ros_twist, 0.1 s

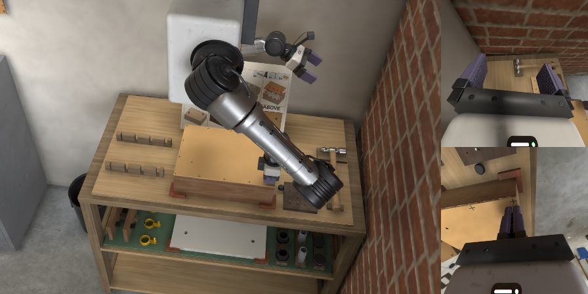R 235 -34 154, 0 0 -100, 1 -100 0, 2. L 352 324 373, 89 -13 -44, -18 -98 -6, 94. Base. Camera 130 -1105 1416, -5 69 -73, 99 12 5

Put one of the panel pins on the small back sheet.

right_twist: {linear: {x: 0.002, y: -0.003, z: -0.012}, angular: {x: 0.00, y: 0.00, z: 0.00}}
right_gripper: {position: 0.000}
left_twist: {linear: {x: 0.000, y: 0.000, z: 0.000}, angular: {x: 0.00, y: 0.00, z: 0.00}}
left_gripper: {position: 0.094}
cmd_vel: {linear: {x: 0.000, y: 0.000}, angular: {z: 0.00}}
